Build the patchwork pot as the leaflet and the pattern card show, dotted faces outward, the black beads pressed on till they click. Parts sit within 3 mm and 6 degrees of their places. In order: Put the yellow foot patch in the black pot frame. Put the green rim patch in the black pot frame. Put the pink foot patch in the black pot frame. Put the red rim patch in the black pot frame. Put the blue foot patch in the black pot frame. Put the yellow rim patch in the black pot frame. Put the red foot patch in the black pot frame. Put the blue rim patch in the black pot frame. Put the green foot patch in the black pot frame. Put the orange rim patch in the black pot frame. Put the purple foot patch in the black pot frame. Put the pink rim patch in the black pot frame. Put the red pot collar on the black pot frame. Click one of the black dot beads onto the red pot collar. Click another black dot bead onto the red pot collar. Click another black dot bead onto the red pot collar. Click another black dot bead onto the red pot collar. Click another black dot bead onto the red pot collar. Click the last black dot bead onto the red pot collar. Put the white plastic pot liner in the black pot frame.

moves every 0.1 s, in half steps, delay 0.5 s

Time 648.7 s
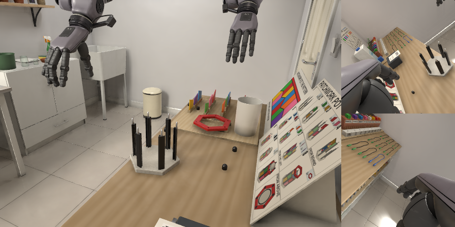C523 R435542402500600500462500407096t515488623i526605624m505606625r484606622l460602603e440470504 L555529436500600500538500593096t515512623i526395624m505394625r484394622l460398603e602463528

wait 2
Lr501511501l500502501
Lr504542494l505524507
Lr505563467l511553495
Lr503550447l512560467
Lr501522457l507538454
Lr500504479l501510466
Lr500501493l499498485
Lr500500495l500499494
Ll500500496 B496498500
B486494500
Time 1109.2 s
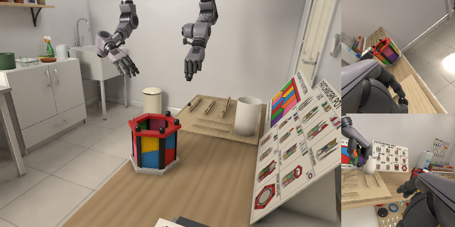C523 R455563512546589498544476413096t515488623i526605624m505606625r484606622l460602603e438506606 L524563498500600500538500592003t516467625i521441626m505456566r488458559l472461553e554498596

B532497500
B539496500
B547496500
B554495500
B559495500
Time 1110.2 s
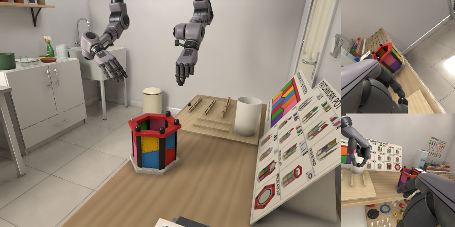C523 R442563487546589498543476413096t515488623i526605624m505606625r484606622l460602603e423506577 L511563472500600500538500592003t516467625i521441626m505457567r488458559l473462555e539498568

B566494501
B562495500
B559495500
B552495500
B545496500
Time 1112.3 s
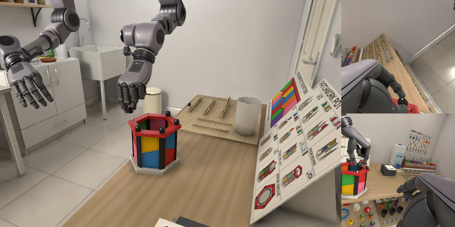C523 R404563414546589499544476413096t515488623i526605624m505606625r484606622l460602603e387506508 L473563400500600500538500592003t515467624i521441626m505457568r489459560l473462555e503498498

L500508502
L500506500i499506498
L500506498
L500506498
L498506500
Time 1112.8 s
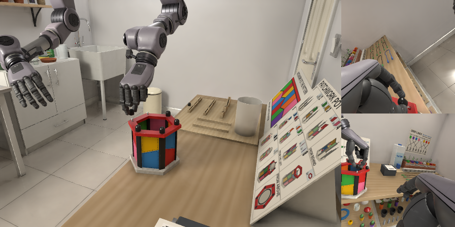C523 R404563414547589499544476413096t515488623i526605624m505606625r484606622l460602603e387506508 L474566401497600497538504592003t515467624i521441626m505457568r489459560l473462555e505497500

L500504502
L500504502
hold
L500502500
hold
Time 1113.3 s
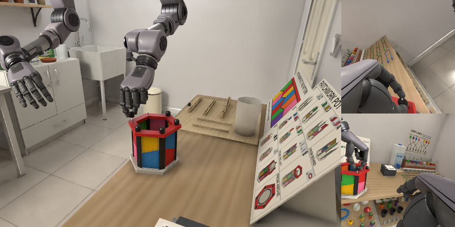C523 R404563414546589499544476413096t515488623i526605624m505606625r484606622l460602603e387506508 L474567401497600496538504592003t514467624i521442626m505457568r489459560l473462555e504497499

hold
hold
hold
hold
hold
L500500502
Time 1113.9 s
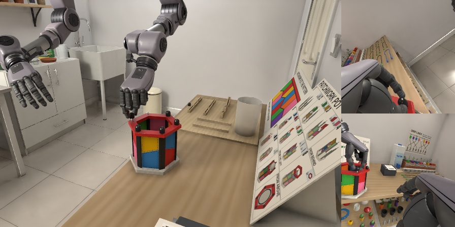C523 R404563414546589499544476413096t515488623i526605624m505606625r484606622l460602603e387506508 L474568401497600496538504592003t514467624i521442626m505457568r489459560l473462555e504497499

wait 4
L500500498
hold
L500502498
hold
L500502500
L500502500
L500504500
hold
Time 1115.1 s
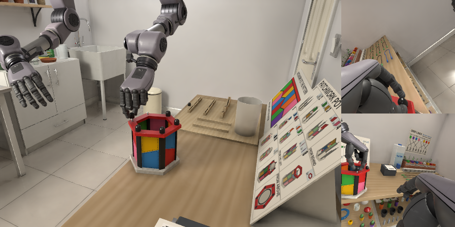C523 R404563414546589499544476413096t515488623i526605624m505606625r484606622l460602603e387506508 L474568401497600496538504592003t514467624i521442626m505457568r489459560l473462555e504497499

L500502500
L500502500
L500504500
hold
L500502500
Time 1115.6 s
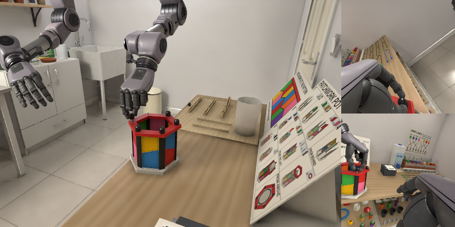C523 R404563414546589499544476413096t515488623i526605624m505606625r484606622l460602603e387506508 L474569401497600496538504592003t514467624i521442626m505457568r489459560l473462555e504497499

L500502500
L498504500
L498504500
hold
L500502500
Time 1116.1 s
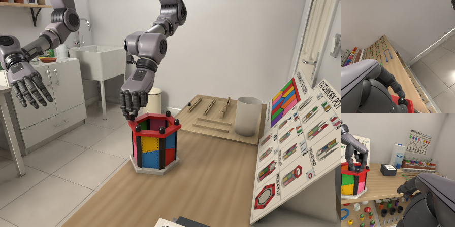C523 R404563414546589499544476413096t515488623i526605624m505606625r484606622l460602603e387506508 L474569401497600496538504592003t514467624i521442626m505457568r489459560l473462555e504497499

L500504500
L500504500
L500504498
hold
hold
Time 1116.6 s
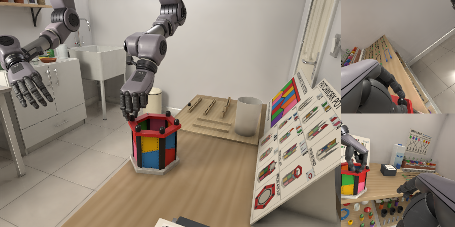C523 R404563414546589499544476413096t515488623i526605624m505606625r484606622l460602603e387506508 L474570401497600496538504592003t514467624i521442626m505457568r489459560l473462555e503497499

Lt502494499
L500502500t502493499i500506498m500500499
Lt502492499r500499499l500500499
Lt501492498i499507497m500499498l500499499
L500502500m500499498r500499498l500499498
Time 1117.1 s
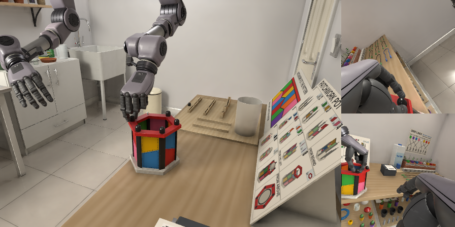C523 R404563414546589499544476413096t515488623i526605624m505606625r484606622l460602603e387506508 L474571401497600496538504592003t514467624i521443626m505457568r489459560l473462555e503497499

Lm500499498
Lr500500498
L500504500m500500499
hold
L500500500
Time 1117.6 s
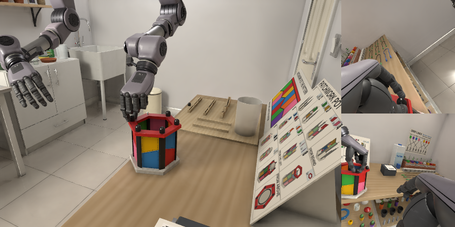C523 R404563414546589499544476413096t515488623i526605624m505606625r484606622l460602603e387506508 L474571401497600496538504592002t515467625i521443625m505456567r488458560l473461554e503497499

hold
hold
hold
hold
hold
Lt502491498i499507498m500500499l500500499
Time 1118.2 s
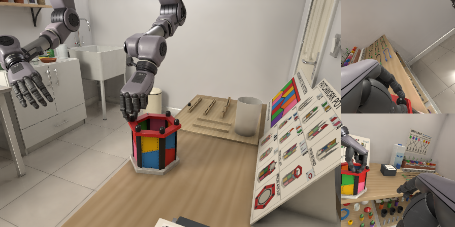C523 R404563414546589499544476413096t515488623i526605624m505606625r484606622l460602603e387506508 L474571401497600496538504592003t514467624i521443625m505455565r488458557l472461553e503497499

L500500500t502493498i500506498
Lt502494499i500505499m500500501r500500501l500500501
hold
L502502500m500500502
Lr500500501
hold
L502504500t501492498i500507497
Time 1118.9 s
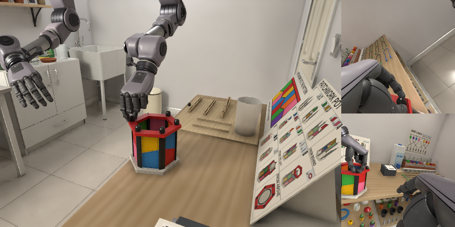C523 R404563414546589499544476413096t515488623i526605624m505606625r484606622l460602603e387506508 L474571401497600496538504592003t514467624i521443625m505456564r488458557l472461552e503497499

Lt501491498i499508497m500500499r500500499l500500499
L500500500t501490497i499510496m500500498r500499498
Lt501489497m500500497l500499498
Lr500499498
hold
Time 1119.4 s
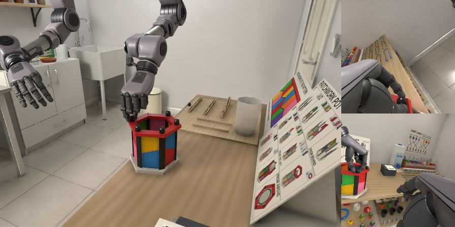C523 R404563414546589499544476413096t515488623i526605624m505606625r484606622l460602603e387506508 L474571401497600496538505592003t515467625i521443626m505456566r488458559l472461553e503497499

hold
hold
L502500500t501490497i499509497
Lt501496499i500504499
Lt500501500i500499500
hold
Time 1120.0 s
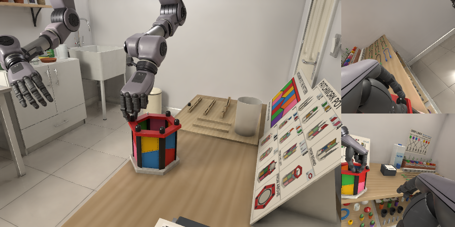C523 R404563414546589499544476413096t515488623i526605624m505606625r484606622l460602603e387506508 L474571401497600496538504592002t514466625i521443625m505456563r488457556l472460551e503497499

Lt500501500
Lt500501500i500499500
Lt500502500i500498500
Lt500505500i500495500m500500502r500501502l500501501
Lm500501506r500501505l500501504
Lt500504500m500502507r500503506l501502505
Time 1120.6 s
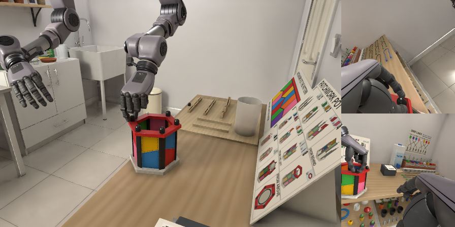C523 R404563414546589499544476413096t515488623i526605624m505606625r484606622l460602603e387506508 L474571401497600496538504592004t514468625i521441626m505456563r488457556l472460551e503497499

Lt501503500m500501507r500502506l500502505
Lm500500505r500501505l500501504
Lt501501500
Lm500499502r500500502l500500502
Lt500499500
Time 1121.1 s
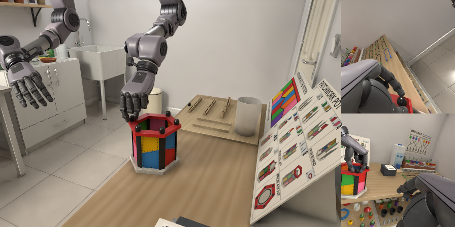C523 R404563414546589499544476413096t515488623i526605624m505606625r484606622l460602603e387506508 L474571401497600496538504592010t514471625i522437626m505456565r488458558l472461553e504497499

hold
hold
Lt500499500
L500500500502500498500t500499500
L500498498t500498500
L500498498504500498500
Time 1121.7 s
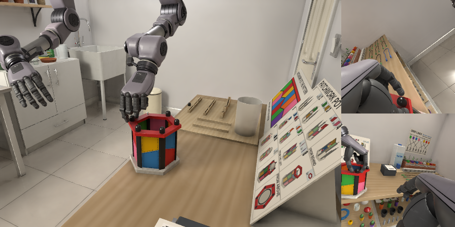C523 R404563414546589499544476413096t515488623i526605624m505606625r484606622l460602603e387506508 L474571401497600496538504592012t515473624i522436626m505456574r489460566l473462559e504497499

L502498498
L502498496504500498500
L502498498
hold
L502500500
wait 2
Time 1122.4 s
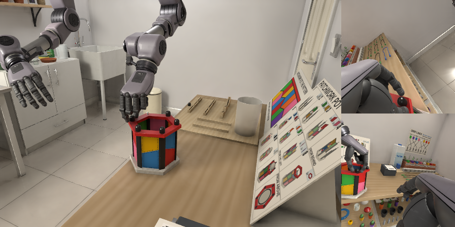C523 R404563414546589499544476413096t515488623i526605624m505606625r484606622l460602603e387506508 L474571401499600499538502592010t515471624i522436626m505456574r489460566l473462559e503498498

Lt500498500i500503500
Lt500495500i500505500
Li500505500
Lt500495500i500506500
Lt500498499i500503499
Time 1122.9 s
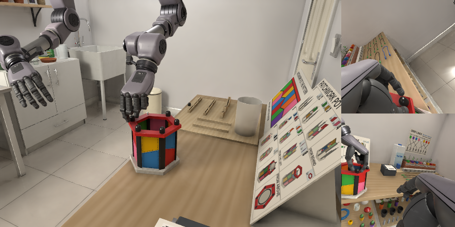C523 R404563414546589499544476413096t515488623i526605624m505606625r484606622l460602603e387506508 L475570400500600500538500592010t515471624i522436626m505456574r489460566l473462559e504498497

Lt501494498i500506497m500500499r500500499l500500499
Lt501491497i499509496m500500497r500500497l500500497
Li499508497
Lm500500497r500500497
Lt502492498m500500497r500500497l500500498
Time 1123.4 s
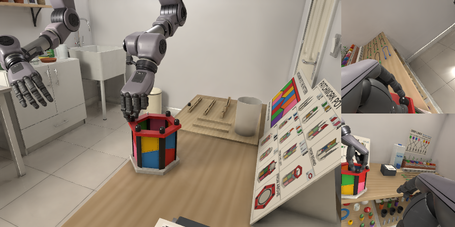C523 R404563414546589499544476413096t515488623i526605624m505606625r484606622l460602603e387506508 L475570400500600500538500592004t515467625i522441626m505456574r489460566l473462559e503498497

Lm500500497l500500498
Lm500500497r500500497l500500498
Lm500500497l500499498
Lt503492498m500500497r500499497l500499498
hold
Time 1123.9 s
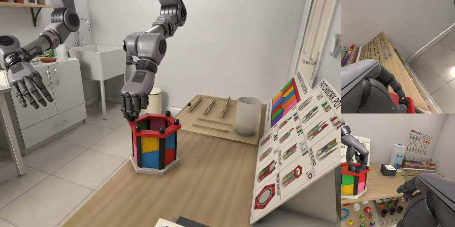C523 R404563414546589499544476413096t515488623i526605624m505606625r484606622l460602603e387506508 L475570400500600500538500592003t514466624i521442625m505456570r489460562l473462556e503498497

Lm500500497r500499498l500499498
hold
L500502500
Lm500499499r500498499l500499499
L500502500
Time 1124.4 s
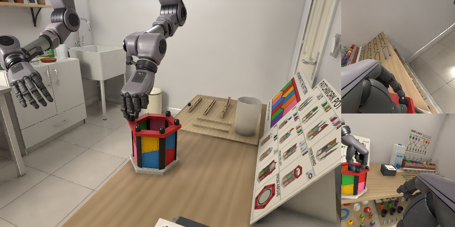C523 R404563414546589499544476413096t515488623i526605624m505606625r484606622l460602603e387506508 L475570400500600500538500592003t515466624i521442625m505456565r488459557l473461553e503498497

L500502500
L500502500
L500504500
hold
L498504502
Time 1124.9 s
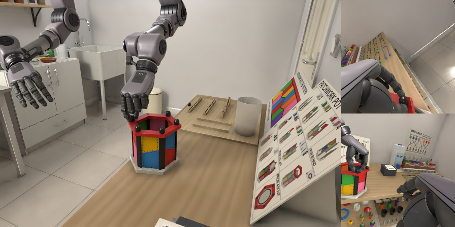C523 R404563414546589499544476413096t515488623i526605624m505606625r484606622l460602603e387506508 L475571400500600500538500592003t515466624i521442625m505455563r488457556l472460551e503498497

hold
hold
L500504500
hold
L500500500
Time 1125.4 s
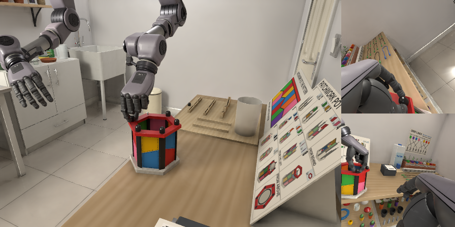C523 R404563414546589499544476413096t515488623i526605624m505606625r484606622l460602603e387506508 L475571400500600500538500592003t515466624i521442625m505455563r488457556l472460551e503498497

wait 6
L500498502
hold
L500498500
hold
hold
L498496498
hold
Lt500493498
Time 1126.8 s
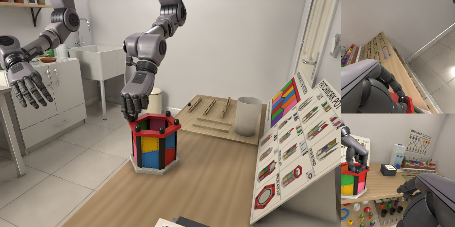C523 R404563414546589499544476413096t515488623i526605624m505606625r484606622l460602603e387506508 L475571401500600500538500592000t516464624i521443625m505455563r488457556l472460551e503498497

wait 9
L500496498
hold
hold
hold
hold
hold
hold
L500496498
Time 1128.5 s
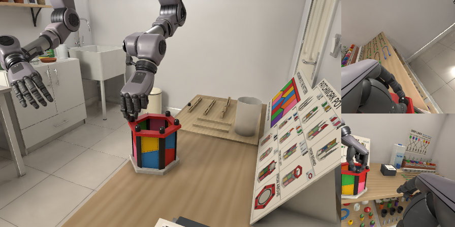C523 R404563414546589499544476413096t515488623i526605624m505606625r484606622l460602603e387506508 L475571400500600500538500592000t514464624i521443625m505455563r488457556l472460551e503498497

hold
hold
hold
hold
hold
Lt502492498
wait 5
L500500500
L500502500
hold
hold
Lt502495498i500504499
Lt501498500i500501500
Lt500501500i500499500
hold
Lt500501500i500499500
Lt500501500i500499500
Lt500503500i500497500
Lt500508500i501492500m500501504r500502503l500501503
Lm500502507r500501505l501502505
Lm500502507r500501505l501502506
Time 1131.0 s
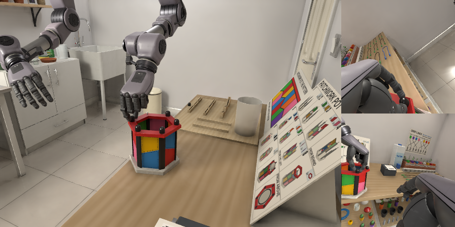C523 R404563414546589499544476413096t515488623i526605624m505606625r484606622l460602603e387506508 L475570400500600500538500592003t515466624i521442625m505455563r488457556l472460551e503498497

Li500498501m500500506r500501506l500501505
Lm500499505r500501505
Lr500501504l500500502
Lm500500502r500501502
hold
hold
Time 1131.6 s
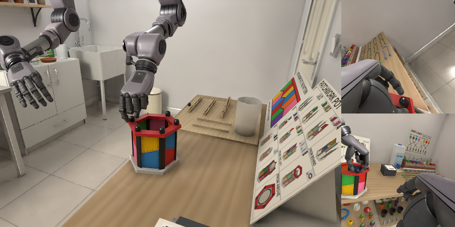C523 R404563414546589499544476413096t515488623i526605624m505606625r484606622l460602603e387506508 L475571400500600500538500592014t514474624i522434625m505457570r488458561l473462556e503498497

L500488500
L502474500
L514462505502500500500
L527458508
L521472506
hold
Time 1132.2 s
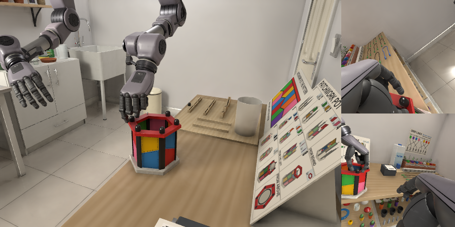C523 R404563414546589499544476413096t515488623i526605624m505606625r484606622l460602603e387506508 L475571400500600500538500592015t514474624i522433626m505457574r489460566l473462559e503498497

L498500500
hold
hold
hold
B498500500
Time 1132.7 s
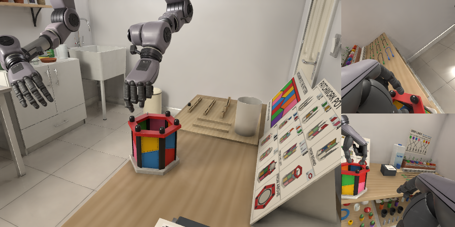C523 R405563414547588499544476413096t515488623i526605624m505606625r484606622l460602603e387506508 L479562401500600501538499592015t514474624i522433626m505457574r489460566l473462559e510495499

B493500500
B484500500
B476500500
B468500500
B461500501
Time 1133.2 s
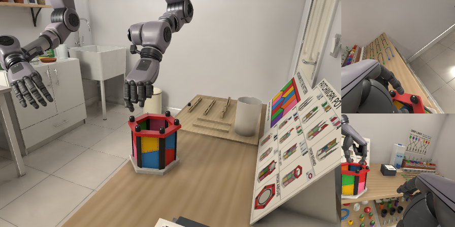C523 R404563414546589499544476413096t515488623i526605624m505606625r484606622l460602603e387506508 L478562401500600501538499592015t514474624i522433626m505457574r489460566l473462559e510495499

B454500501
B447500501
B442500500
B439500500
B434500500
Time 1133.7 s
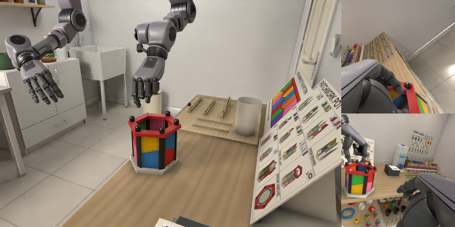C523 R409563425546589499544476413096t515488623i526605624m505606625r484606622l460602603e391506517 L483562412500600501538499592015t514474624i522433626m505457574r489460566l473462559e514495508

B431500501
B430500501
B431500501
B431499501
B433499501
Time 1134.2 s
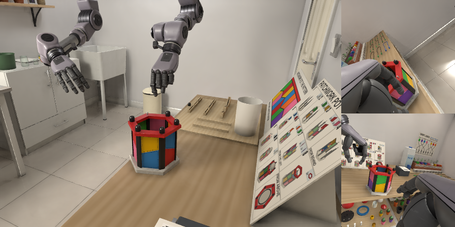C523 R421563453546589499544476414096t515488623i526605624m505606625r484606622l460602603e402506544 L495562441500600501538499593015t514474624i522433626m505457574r489460566l473462559e525495535

B433500500
L502500502 B438500500
B443500500
B448500501
B453500501
